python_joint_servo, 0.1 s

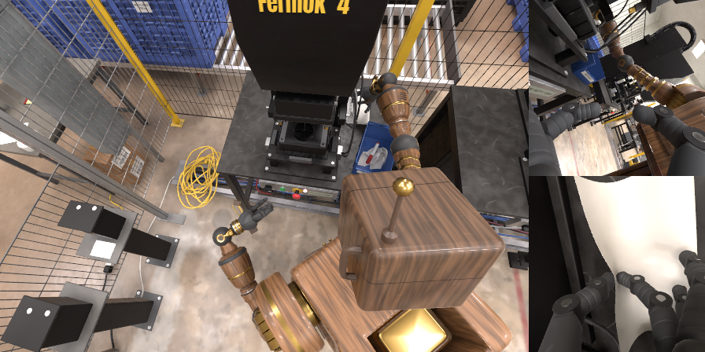R joints 47 42 39 -131 75 -73, 674 -640 53, 45 13 -88, -67 -61 -43, 0, tips 0 -9 146, 23 78 145, 0 7 148, -23 77 146. L joints -1 12 114 108 -86 85, 406 59 194, -6 -99 10, -45 11 89, 33, tips 0 26 129, 23 -102 129, 0 -25 131, -23 -102 129. Torso joints 832. Camera 102 169 1161, 40 -14 -90, -54 -83 -11
right.servo_j([0.813, 0.739, 0.679, -2.289, 1.305, -1.282])
right.gripper.move(0.000)
right.move_thumb(0.000, -0.009, 0.146)
right.move_index(0.023, 0.078, 0.145)
right.move_middle(0.000, 0.007, 0.148)
right.move_ring(-0.023, 0.077, 0.146)
left.servo_j([-0.024, 0.214, 1.984, 1.881, -1.508, 1.475])
left.gripper.move(0.033)
left.move_thumb(0.000, 0.026, 0.129)
left.move_index(0.023, -0.102, 0.129)
left.move_middle(0.000, -0.025, 0.131)
left.move_ring(-0.023, -0.102, 0.129)
torso.move(0.832)

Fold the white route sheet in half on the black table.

right.servo_j([0.808, 0.743, 0.676, -2.279, 1.292, -1.272])
right.move_thumb(0.000, 0.002, 0.141)
right.move_middle(0.000, -0.010, 0.141)
right.move_ring(-0.023, 0.078, 0.145)
left.servo_j([-0.023, 0.212, 1.984, 1.878, -1.509, 1.477])
left.move_index(0.023, -0.103, 0.129)
left.move_middle(0.000, -0.024, 0.130)
left.move_ring(-0.023, -0.102, 0.130)
